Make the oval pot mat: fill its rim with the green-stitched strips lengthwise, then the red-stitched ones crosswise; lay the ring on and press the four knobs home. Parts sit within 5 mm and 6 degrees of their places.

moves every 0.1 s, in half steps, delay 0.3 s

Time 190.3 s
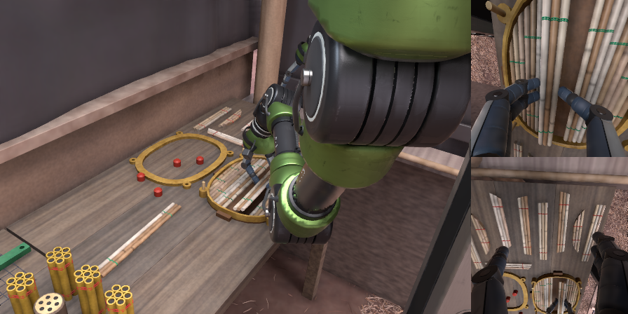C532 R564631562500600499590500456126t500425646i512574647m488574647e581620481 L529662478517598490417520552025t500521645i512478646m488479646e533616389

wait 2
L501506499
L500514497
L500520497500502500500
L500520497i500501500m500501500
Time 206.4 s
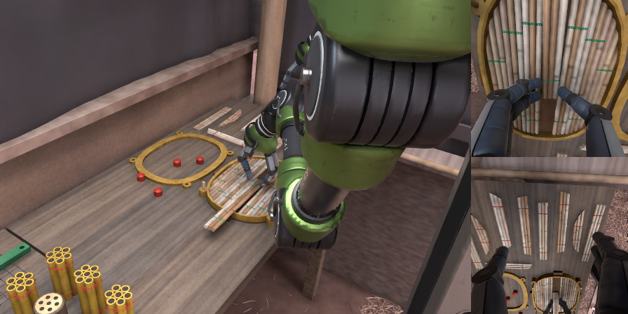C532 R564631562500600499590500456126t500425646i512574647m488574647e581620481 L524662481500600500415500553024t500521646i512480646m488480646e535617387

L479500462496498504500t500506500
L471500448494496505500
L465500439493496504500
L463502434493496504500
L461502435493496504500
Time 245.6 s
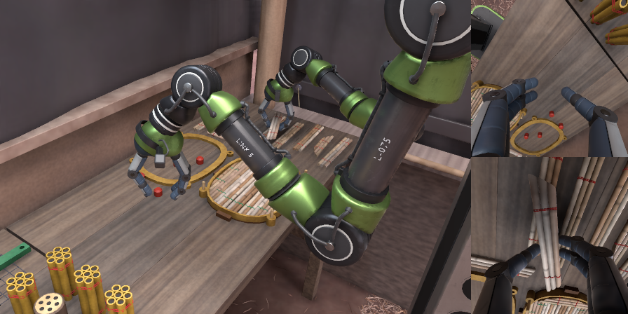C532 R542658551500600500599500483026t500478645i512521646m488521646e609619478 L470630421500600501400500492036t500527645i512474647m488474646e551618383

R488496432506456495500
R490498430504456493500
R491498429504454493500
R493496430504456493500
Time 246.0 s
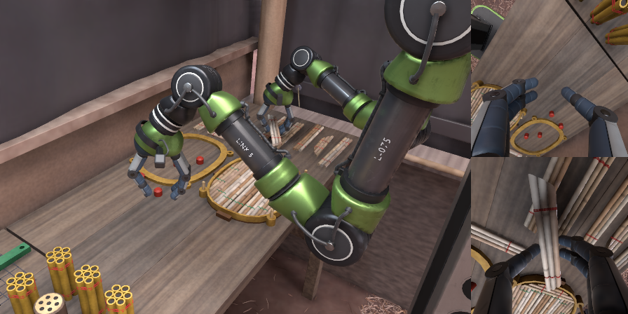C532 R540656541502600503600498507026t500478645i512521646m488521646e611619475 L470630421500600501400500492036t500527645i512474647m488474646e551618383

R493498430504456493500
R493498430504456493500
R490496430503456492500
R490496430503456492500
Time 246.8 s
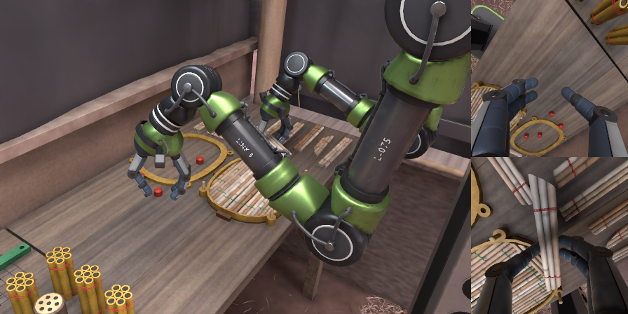C532 R537656520507599510585488551026t500478645i512521646m488521646e615618472 L470630421500600501400500492036t500527645i512474647m488474646e551618383

R491498432503456489500
R491500432500458489500
R494512440502464490500
R496524452500472492500
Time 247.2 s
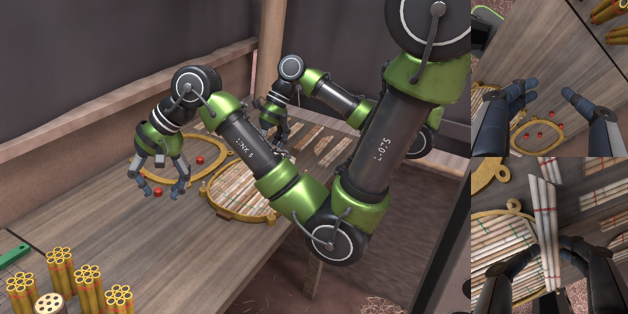C532 R536656509510598515570483570026t500478645i512521646m488521646e616618472 L470630421500600501400500492036t500527645i512474647m488474646e551618383

R498532469500482494500
R499532484
R500522494
R501512499
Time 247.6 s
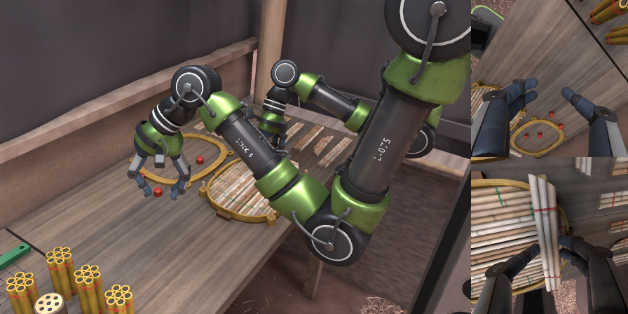C532 R534658500512598518554478581026t500478645i512521646m488521646e616618473 L470630420500600501400500492036t500527645i512474647m488474646e551618383

hold
hold
hold
hold
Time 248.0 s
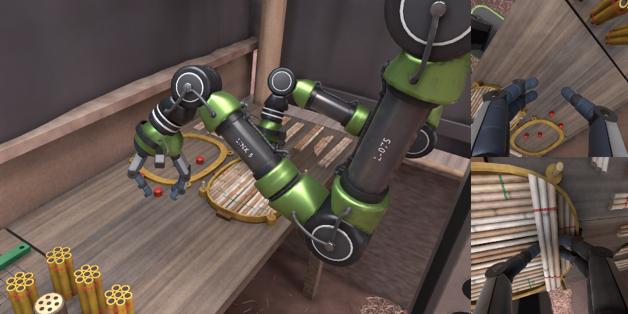C532 R534661499512598518552478583026t500478645i512521646m488521646e616618473 L470630421500600501400500492036t500527645i512474647m488474646e551618383

hold
R500500500
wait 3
R503502500501500504500
R506506500501498507500
R506508500
hold
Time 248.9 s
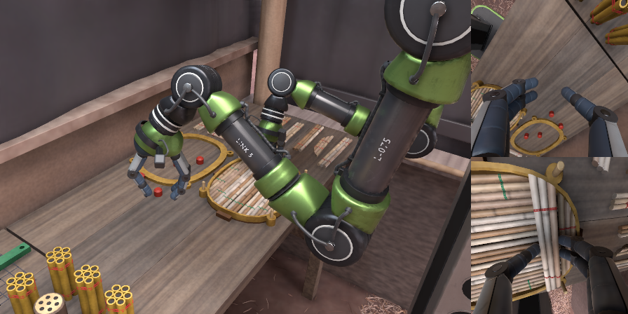C532 R534662499512598518552478583026t500478645i512521646m488521646e616618473 L470630421500600501400500492036t500527645i512474647m488474646e551618383

R503504500t500501500i500499500m500499500
Rt500499500i500501500m500501500
Rt500498500i500502500m500502500
Rt500496500i500504500m500504500
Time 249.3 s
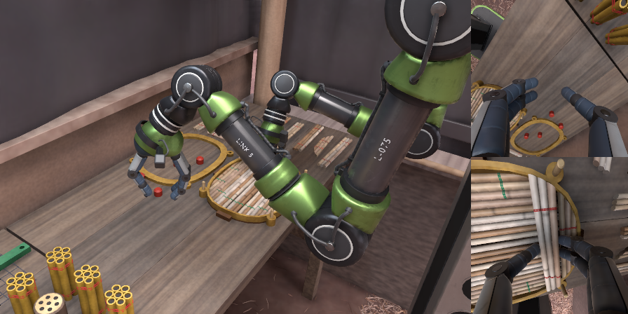C532 R534663499509598518552480583026t500478645i512521646m488521646e618618472 L470630420500600501400500492036t500527645i512474647m488474646e551618383

hold
hold
Rm500504500
Rt500498500m500504501
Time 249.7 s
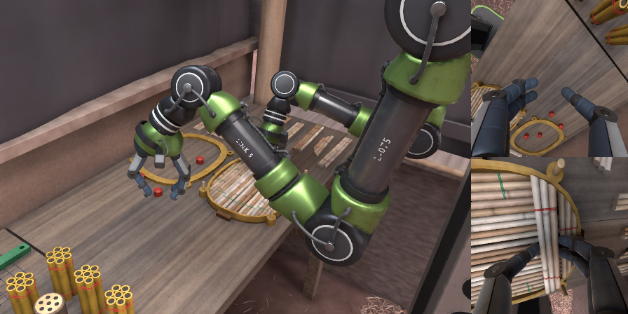C532 R534663499509598518552480583030t500476645i512523646m488522646e618618472 L470630420500600501400500492036t500527645i512474647m488474646e551618383

R501500501t500498500m500505501
R503500503
R505500506500500497500t500498501
R507500507
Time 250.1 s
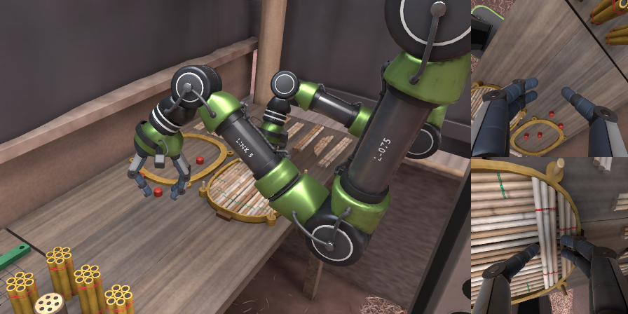C532 R535663500509598518552480583033t500475645i512525646m488525646e618618472 L470630420500600501400500492036t500527645i512474647m488474646e551618383

R508502509m500499500
R508502509499502499500m500498500
hold
R505504506
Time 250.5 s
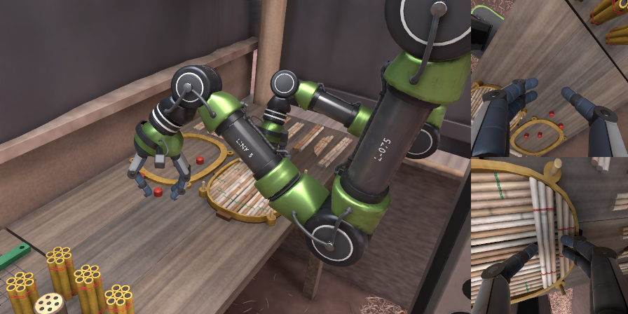C532 R535663500510598518552479583036t500473645i512525646m488527646e617618472 L470630420500600501400500492036t500527645i512474647m488474646e551618383

R504504504501500499500t500501500
hold
hold
R503502500t500501500
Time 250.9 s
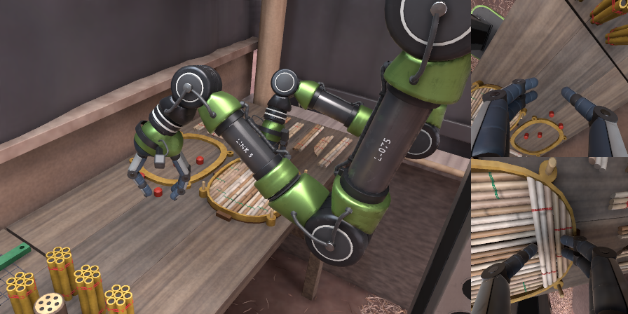C532 R536663501511598517552480583035t500473645i512525646m488525646e617618472 L470630420500600501400500492036t500527645i512474647m488474646e551618383

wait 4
Rt500501500
R501500499
R500492497
R500482497500502500500
R504480504500506500500
R514480515500514503500
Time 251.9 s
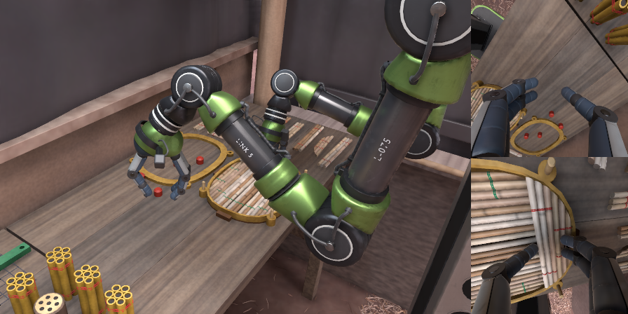C532 R536663501511598518552479583034t500474645i512525646m488525646e617618472 L470630420500600501400500492036t500527645i512474647m488474646e551618383

R524482529500526506500t500499500
R533482541500536508500
R538482549498544510500m500501500
R539482557500546511500t500499500
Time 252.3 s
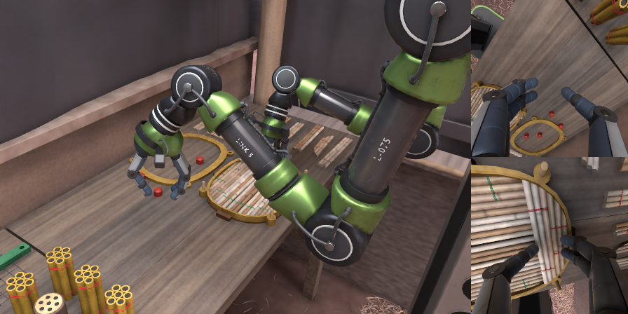C532 R537660503511598517557480579034t500474645i512525646m488525646e618618472 L470630421500600501400500492036t500527645i512474647m488474646e551618383

R540486558500546511500
R540490558498546510500i500501500
R542494557497546511500
R543496555495548510500
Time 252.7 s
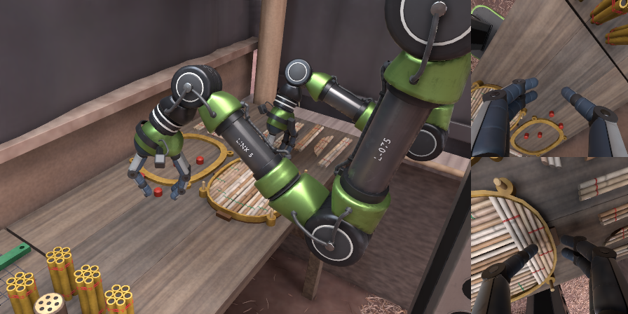C532 R543657511509599513575484564035t500473645i512525646m488526646e621618468 L470630421500600501400500492036t500527645i512474647m488474646e551618383

R543500555495548510500
R543500555495548510500
R542502557497548508500
R543502555496546507500
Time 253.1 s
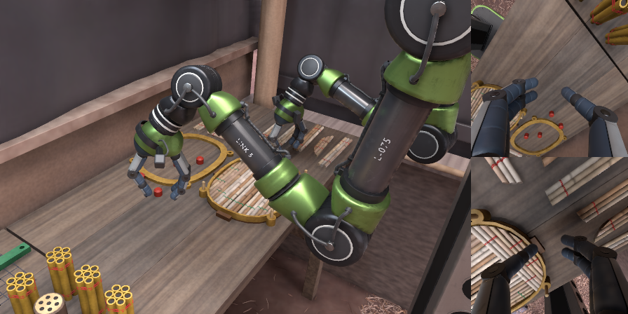C532 R549657520506599508590491543036t500473645i512526646m488526646e622617464 L470630421500600501400500492036t500527645i512474647m488474646e551618383

R542502557496546507500
R542502557494546505500
R540502558494548505500
R540502558494548505500
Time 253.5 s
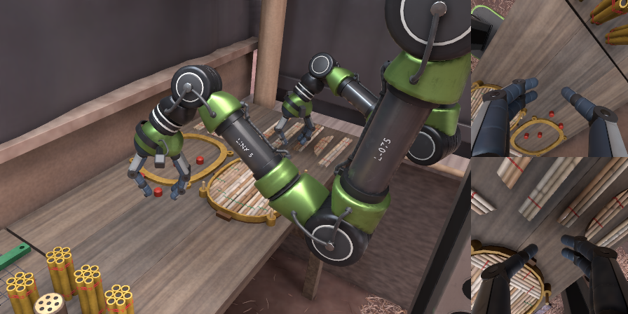C532 R555657529504600504598496519036t500473645i512526646m488526646e621617461 L470630421500600501400500492036t500527645i512474647m488474646e551618383

R540502558496548504500
R540504558497548503500
R540506558499548501500
R539510557500548500500
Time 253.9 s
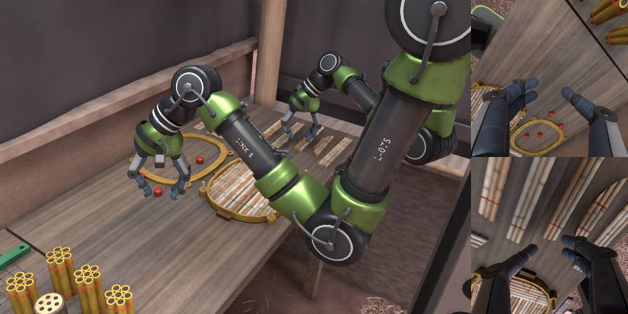C532 R561658538501600500600499494036t500473645i512526646m488526646e618617461 L470630421500600501400500492036t500527645i512474647m488474646e551618383

R540510558501548499500
R540512558501548499500
R538514552501544499500
R534520545501538499500
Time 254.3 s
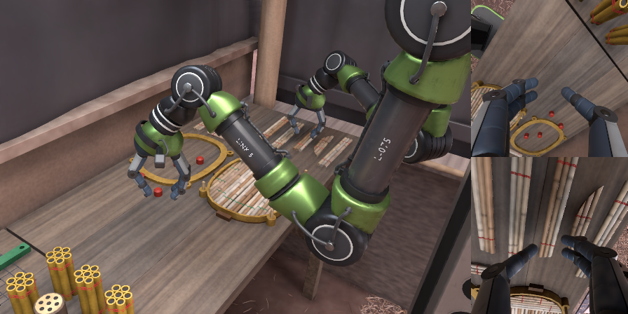C532 R567659547500600498595499468036t500473645i512526646m488526646e616618463 L470630421500600501400500492036t500527645i512474647m488474646e551618383

R523526531503526500500
R514530517
R508524506
R503514500500502500500
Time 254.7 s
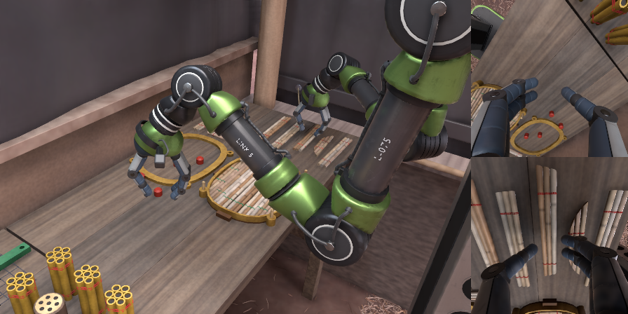C532 R572662554500600499586499449036t500473645i512526646m488526646e614618465 L470630421500600501400500492036t500527645i512474647m488474646e551618383

R501504499
hold
hold
R501506499
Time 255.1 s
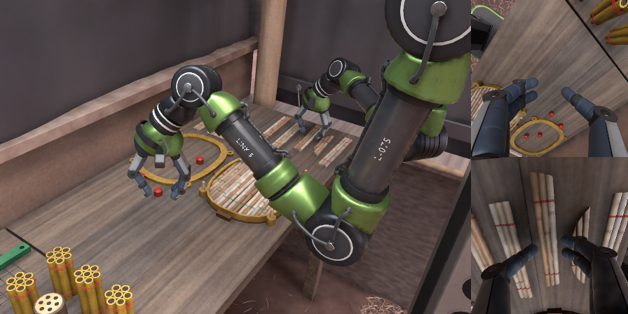C532 R573665555500600499584499446036t500473645i512526646m488526646e614618464 L470630421500600501400500492036t500527645i512474647m488474646e551618383

R499512499
R499516499
R499514499
hold
hold
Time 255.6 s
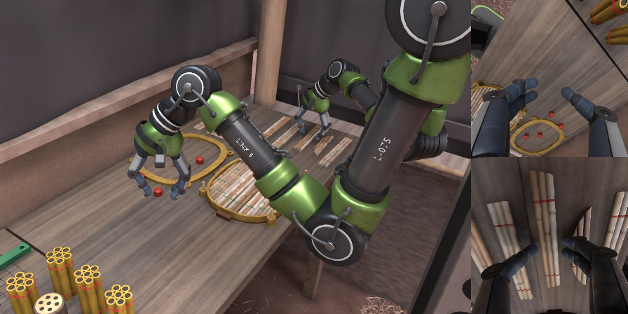C532 R573667555500600499584499446036t500473645i512526646m488526646e614618464 L470630421500600501400500492036t500527645i512474647m488474646e551618383

hold
Rt500503500i500497500m500496500
Rt500504500i500496500
Ri500496500m500496500
Rt500504500i500496500m500496500
Rt500501500i500499500m500499500
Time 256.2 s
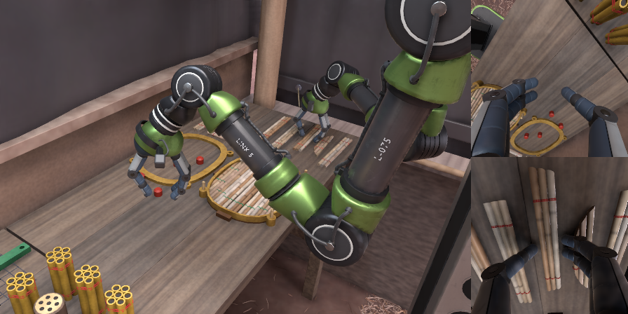C532 R573668555500600499584499446033t500474645i512525646m488525646e614618464 L470630421500600501400500492036t500527645i512474647m488474646e551618383

Rt500502500i500499500m500499500
Ri500499500m500498500
hold
Ri500498500
Rt500502500
Rt500503499
R501498499
R496492498
R490486501
R476480503
